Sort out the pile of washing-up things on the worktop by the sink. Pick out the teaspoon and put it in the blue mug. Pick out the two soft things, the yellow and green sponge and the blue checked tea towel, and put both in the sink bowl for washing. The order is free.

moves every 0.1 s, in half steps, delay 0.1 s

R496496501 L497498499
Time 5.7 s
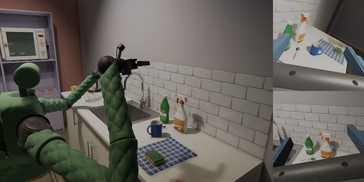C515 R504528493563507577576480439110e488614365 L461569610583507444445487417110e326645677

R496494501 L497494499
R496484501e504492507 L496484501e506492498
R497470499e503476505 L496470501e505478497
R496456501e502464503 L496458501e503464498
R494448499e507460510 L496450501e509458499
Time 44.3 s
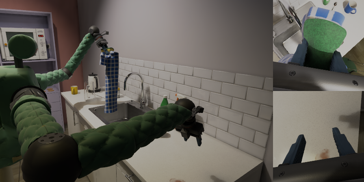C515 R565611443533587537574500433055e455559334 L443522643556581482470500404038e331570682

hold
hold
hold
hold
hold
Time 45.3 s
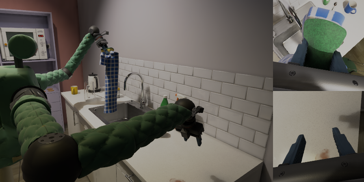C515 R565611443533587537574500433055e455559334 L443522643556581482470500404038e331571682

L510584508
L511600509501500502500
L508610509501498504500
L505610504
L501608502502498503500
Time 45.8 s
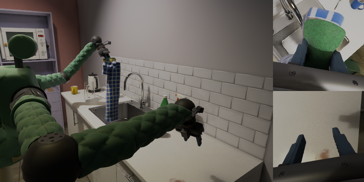C515 R565611443533587537574500433055e455559334 L446548645554582484472500404038e322583682

L498612501502500503500
L498606501501500504500
L497608502501498504500
L498610501502498503500
L497612502502498503500
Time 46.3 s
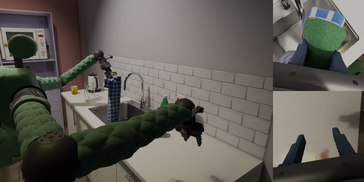C515 R565611443533587537574500433055e455559334 L447574645552584485473500404038e314593681

L497610499501498504500
L498612501
L501608502501500502500
L501610502502498503500
L504610502502498506500
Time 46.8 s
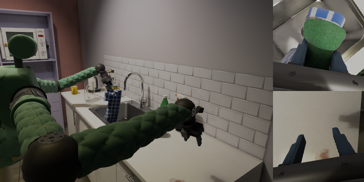C515 R565611443533587537574500433055e455559334 L448608645549586487474500404038e304604678

L507608503502498506500
L508612502503498508500
L509610503503496508500
L511608505503496508500
L512608504503496508500
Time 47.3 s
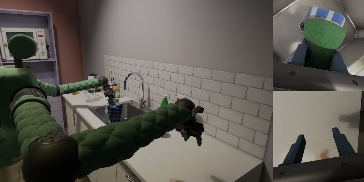C515 R565611443533587537574500433055e455559334 L451638646543590489476500403038e305614675

L515598504502498506500
L516586502
L516580502
L517574503
L518572502
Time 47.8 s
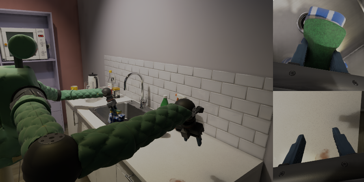C515 R565611443533587537574500433055e455559334 L455663647540591490477500403038e309624672

L519574504
L521574503
L518570502
L516562502
L511546502
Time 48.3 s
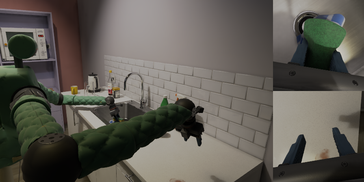C515 R565611443533587537574500433055e455559334 L461683647540591490477500403038e314633668

L506522501
L501506502
hold
hold
hold
L497512499
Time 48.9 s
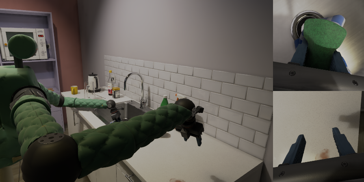C515 R565611443533587537574500433055e455559334 L463688648540591491477500403038e315634667

L497524499500500500540
L497520499500500500540
L498506501500500500540
L498498501500500500527
hold
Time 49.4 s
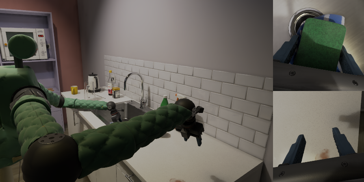C515 R565611443533587537574500433055e455559334 L463692648540591491477500403094e315635666

hold
L496494501
L493472500
L486444497
L483416492
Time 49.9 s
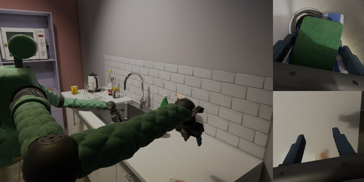C515 R565611443533587537574500433055e455559334 L462688648540591491477500403097e314633667

L483396485
L488384472499504498500
L494384456498510497500
L504388445498516497500e532472512
L515394437498518497500e547476509
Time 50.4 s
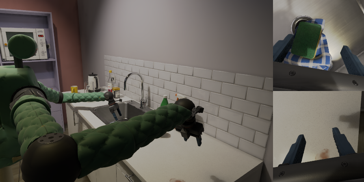C515 R565611443533587537574500433055e455559334 L460660640541591488473500404097e315624672

L533406427497520495500
L547418420497520495460
L560434417497518495460
L570444414497518495460
L576454415498516494460
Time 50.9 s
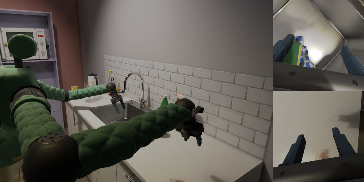C515 R565611443533587537574500433055e455559334 L472639619542589479457499410078e336623670

L580460415498516494477
L587472418498516497500
L591484424498514497500
L597494433499508496500
L601508439501504497500
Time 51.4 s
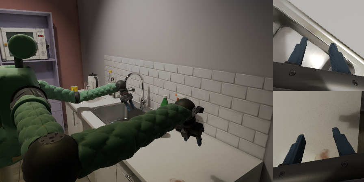C515 R565611443533587537574500433055e455559334 L496632598541587472445500417044e366624660

L601520449
L604530454499500498500
L595534465
L583534473
L563528479
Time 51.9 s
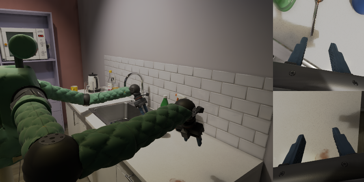C515 R565611443533587537574500433055e455559334 L523639586541587471443499418044e389625646

L540518488
L519506497
hold
hold
L497498502
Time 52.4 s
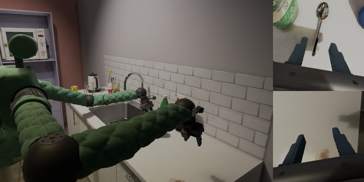C515 R565611443533587537574500433055e455559334 L531643583542586472444500417044e393625643

L498502501500500500496
L498518501
L498534501
L498538501
L497534499
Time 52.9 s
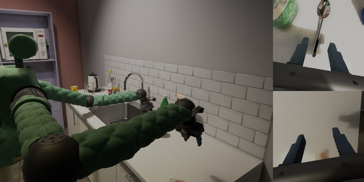C515 R565611443533587537574500433055e455559334 L532648583541586472444500417040e392628642

L497528499
L497520499
L497508499
L496502501
L496502501500500500460
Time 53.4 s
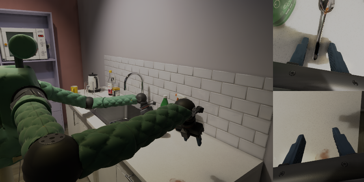C515 R565611443533587537574500433055e455559334 L532654583542586472444500417040e391630641

hold
hold
hold
L497502499
hold
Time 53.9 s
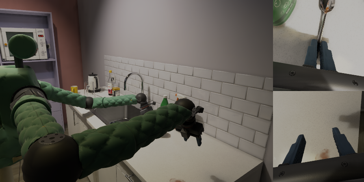C515 R565611443533587537574500433055e455559334 L531654583542586472444500417008e391630641

L497498499
L497478499
L497454499
L498432501
L497430499
L496452501
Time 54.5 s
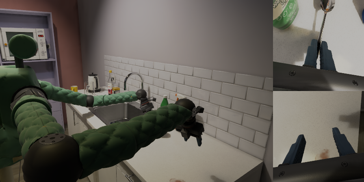C515 R565611443533587537574500433055e455559334 L532645583542586472444500417008e392626642

hold
hold
hold
L492474496504510502500e521490488
L483450490509520506500
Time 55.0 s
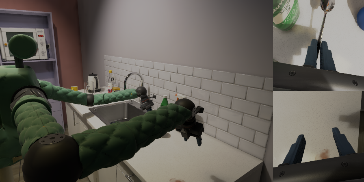C515 R565611443533587537574500433055e455559334 L531640583540587471442500419008e394623643

L478430486517532510500
L477424484519538514500
L476420482520542515500
L476424482521544517500
L479428480521546517500
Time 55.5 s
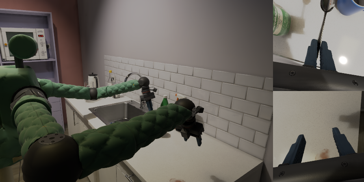C515 R565611443533587537574500433055e455559334 L526623579523594475420504440008e402609643

L487432473522546514500
L493438468524542510500
L500448464528542505500e553422460
L505460468529542497500e544414468
L508472473530540492500e534426472
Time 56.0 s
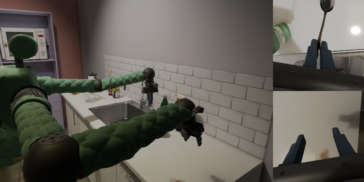C515 R565611443533587537574500433055e455558334 L526607570506600495402505481008e416584636

L509480477531540489500
L509484474531540489500
L514484474532540490500
L515486473532538490500
L516488470531540489500
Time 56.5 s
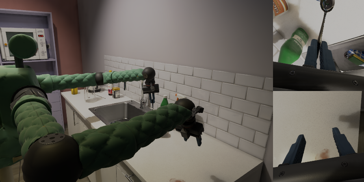C515 R565611443533587537574500433055e455558334 L530604564518596520403514521008e421570631

L516488470531540489500
L517488472531540489500
L518490466532540490500
L520490465532540490500
L522488464529538490500
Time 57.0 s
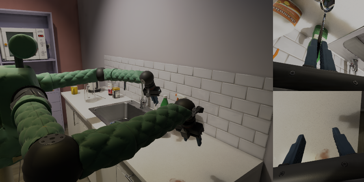C515 R565611443533587537574500433055e455558334 L535602556535587536417511555008e424562626

L520488462528536491500
L517490464525532490500
L511490473517524493500
L507492481512516497500
L503494491506508498500
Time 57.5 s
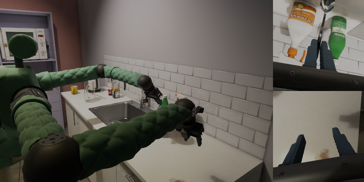C515 R565611443533587537574500433055e455559334 L540600547551575541436501577008e427555621

hold
hold
hold
L494520499498500501500e511532488
L493546497497500502500e511546491
L493568497496500505500
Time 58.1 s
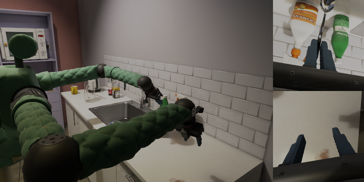C515 R565611443533587537574500433055e455559334 L540603546552575541438500578008e428558620

L493570497496500505500
L493566497496500505500
L494554499495500503500
L494548499497500502500
L496544501498500504500
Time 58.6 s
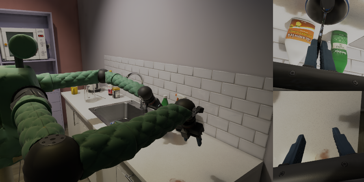C515 R565611443533587537574500433055e455559334 L540621546549579538438500578008e429567620

L496536501
L496526501498500501500
L494516499
hold
hold
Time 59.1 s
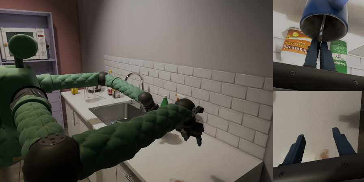C515 R565611443533587537574500433055e455559334 L539629545547580537438500578008e429570619

hold
hold
L498496501500500500514
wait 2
L496496501
L494494499
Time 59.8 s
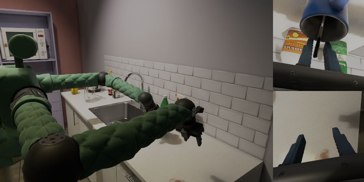C515 R565611443533587537574500433055e455559334 L540629545547580537438500578022e429570619

L489478495
L481460489
L463438481e502484496
L446422476
L424418476
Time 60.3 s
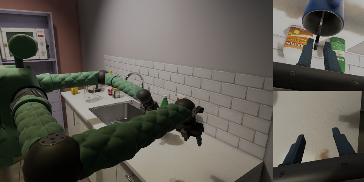C515 R565611443533587537574500433055e455558334 L534619542547580537438500578022e428565621

L408424478500500500540
L403432478500500500540
L412442484500500500540
L431456486501500502540
L454470492499498503526
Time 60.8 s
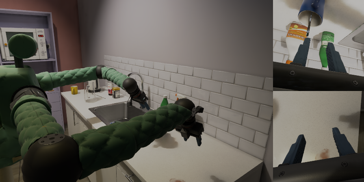C515 R565611443533587537574500433055e455559334 L512602537548579537439501579055e423555627

L476486497
hold
L497496499500500500500
L497496499
hold
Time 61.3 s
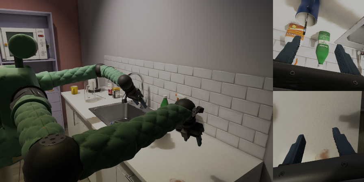C515 R565611443533587537574500433055e455559334 L509600536547580537438500578071e423554627

hold
hold
hold
hold
hold
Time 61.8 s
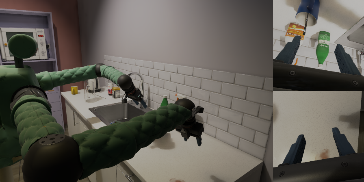C515 R565611443533587537574500433055e455559334 L508600536547580537438500578071e423554627

hold
hold
hold
hold
hold
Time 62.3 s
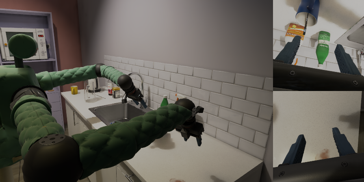C515 R565611443533587537574500433055e455559334 L509600536547580537438500578071e423554627

done
